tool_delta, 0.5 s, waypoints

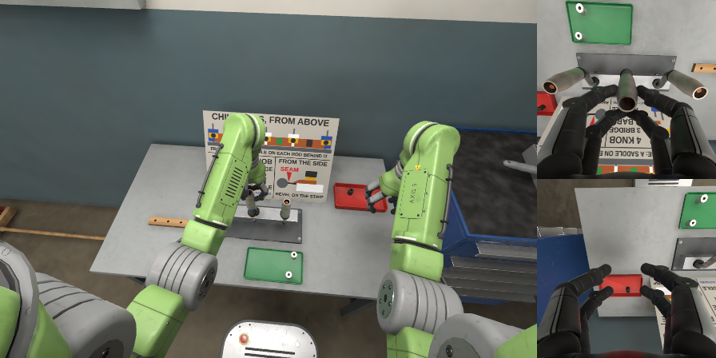R 324 615 341, 0 100 0, -100 0 8, 40, tips 18 -28 147, 18 28 147, -18 28 146, -18 -28 146. L -54 636 395, 0 100 0, -100 0 8, 21, tips 18 19 145, 18 -18 146, -18 -4 146, -18 5 146. Base. Head 5 55. Camera 1639, 0 82 57, 100 0 0

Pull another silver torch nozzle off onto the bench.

R500500500499501501500t500500500i500499500m500500500r500500500 L501502453500501500485t500481492i500529487m500529481r500470481 B501500500 E500500
